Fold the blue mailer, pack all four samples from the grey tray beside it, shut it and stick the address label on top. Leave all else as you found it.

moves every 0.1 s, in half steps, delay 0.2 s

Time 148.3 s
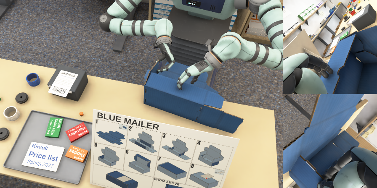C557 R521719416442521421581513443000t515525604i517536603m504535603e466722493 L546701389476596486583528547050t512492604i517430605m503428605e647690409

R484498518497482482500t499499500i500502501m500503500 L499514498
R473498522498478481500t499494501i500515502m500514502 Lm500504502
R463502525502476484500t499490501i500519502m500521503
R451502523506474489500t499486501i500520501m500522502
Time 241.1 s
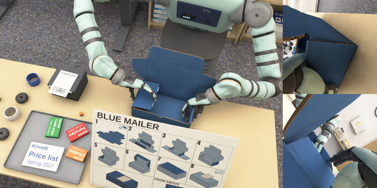C557 R506719381536588468585455474080t513494604i518589604m504589605e451660462 L554732370484585450597503474004t510466603i517450603m504448603e642728404

Rt499501501
hold
hold
Rt500502500
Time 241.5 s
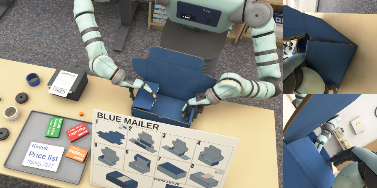C557 R506719381536588468585455474080t513493603i518589604m504589605e451660462 L554732370484585450597503474004t510466603i517450603m504448603e642728404

Rt500501500
hold
Rt500501500
hold
hold
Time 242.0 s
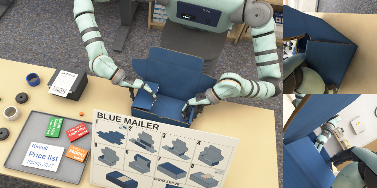C557 R506719381536588468585455474080t513493603i518589604m504589605e451660462 L554732370484585450597503474004t510466603i517450603m504448603e642728404

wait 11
R493496505499502498500t499507503i500492501m500496500
R487494510498502494500t499506502i500487501m500491500
R485496511498502494500t500503501i500486501m500489500
R489498509498504494500t500499500i500488500m500489500
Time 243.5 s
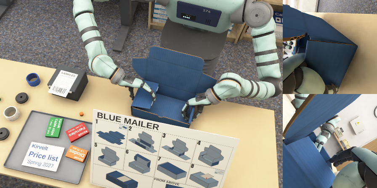C557 R505718382537587468585454473078t513495605i517584605m504587605e451660463 L554732370484585450597503474004t510466603i517450603m504448603e642728404

R492498506498504494500i500495500m500488500
R495500504498502496500i500496500m500490500
R498502501497502503500t500499500i500497500m500495500
R502506499498504512500t500507502i500495500
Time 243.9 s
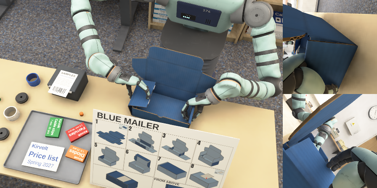C557 R503718384540585465582450472064t512495605i517571605m504572606e448662466 L554732370484585450597503474004t510466603i517450603m504448603e642728404

R506510498501504517500t501526502i500485498m500494499
R508514499501502519500t501530500i500483497m500492498
R508516499500502520500t501525498i500487497
R508516499500502520500t501516496i500492498m500495499
